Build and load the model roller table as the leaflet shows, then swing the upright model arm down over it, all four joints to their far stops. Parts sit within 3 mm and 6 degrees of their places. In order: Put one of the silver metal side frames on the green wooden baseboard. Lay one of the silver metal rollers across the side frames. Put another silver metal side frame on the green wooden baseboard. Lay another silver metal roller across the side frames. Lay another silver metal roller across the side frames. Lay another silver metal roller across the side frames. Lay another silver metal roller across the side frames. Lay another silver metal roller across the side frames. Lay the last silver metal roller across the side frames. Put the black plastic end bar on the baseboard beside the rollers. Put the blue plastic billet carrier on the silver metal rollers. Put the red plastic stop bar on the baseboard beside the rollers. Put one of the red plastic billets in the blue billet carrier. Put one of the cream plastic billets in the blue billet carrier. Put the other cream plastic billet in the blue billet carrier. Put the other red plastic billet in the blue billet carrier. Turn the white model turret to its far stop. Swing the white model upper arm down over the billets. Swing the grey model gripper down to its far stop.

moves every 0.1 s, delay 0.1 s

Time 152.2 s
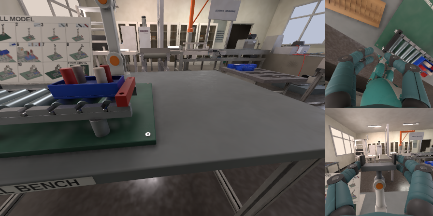C530 R463436344490476597599500510076t500453646i512544647m488547646e541466300 L401488285500600500580500559024t500521645i512480647m488480646e362441223 E503530

R500499501i500499500m500499500e499509499
R500501501t500510499i500491499m500492500e499509499
R499500500t500525497i500481498m500483499e498508499
Rt500533494i500475496m500476497e498509499
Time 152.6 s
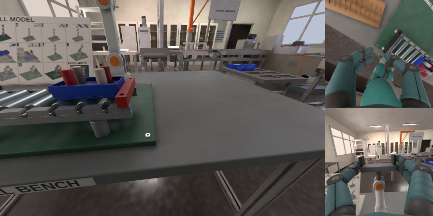C530 R463436345490476597599500510072t500453646i512542647m488543647e540470299 L401488285500600500580500559024t500521645i512480647m488480646e362441223 E503530

Rt500529495i500477496m500478497
Rt500528495i500476496m500478496
Rt500523496i500480497m500481497
Rt500520497i500482498m500484498
R500501500500498500500t500517498i500485498m500487498
R501501500500493500500t500515499m500487499e510511501
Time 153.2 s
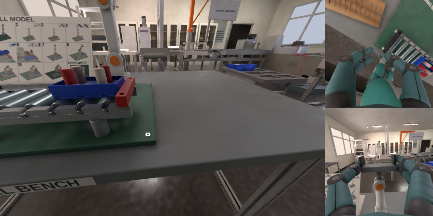C530 R463436345490476597599500510070t500454645i512541647m488542646e539472299 L401488285500600500580500559024t500521645i512480647m488480646e362441223 E503530

R502501500500488500500i500486499m500488499e518521500
R503501500500484500500t500515499e523529499
R503501501500481500500e525532496
R503501501500479500500t500516499e526533494
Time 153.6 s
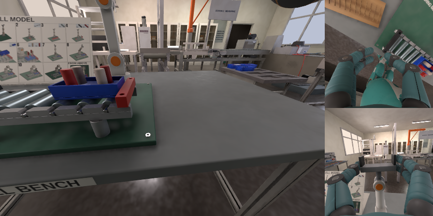C530 R463436345475476594597500526071t500454646i512541647m488542646e546479299 L401488285500600500580500560024t500521645i512480647m488480646e362441223 E503530

R503501502500478500500e528529494
R503502503500476500500
R503502503500475500500
R503502503500474500500t500517498i500485498m500487499
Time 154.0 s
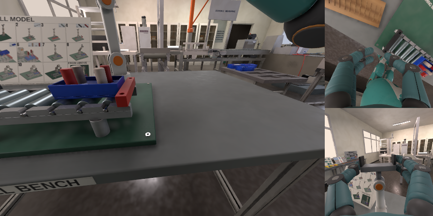C530 R463436345447476581584500555071t500454646i512541647m488542646e558490297 L401488285500600500580500559024t500521645i512480647m488480646e362441223 E503530

R502502503500473500500e543482499
R502502503500473500500
R502502504500473500500
R502502505500474500500
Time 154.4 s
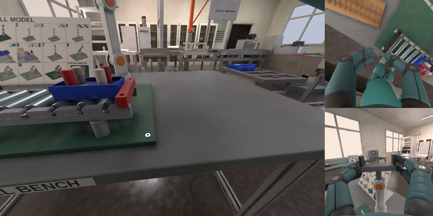C530 R463437345420475555557500582071t500454645i512541647m488541646e575484296 L401488285500600500580500560024t500521645i512480647m488480646e362441223 E503530

R502501505499475499500i500486499m500488499
R502501506499476499500
R502501506499477500500t500516499e492455503
R501500505500478500500
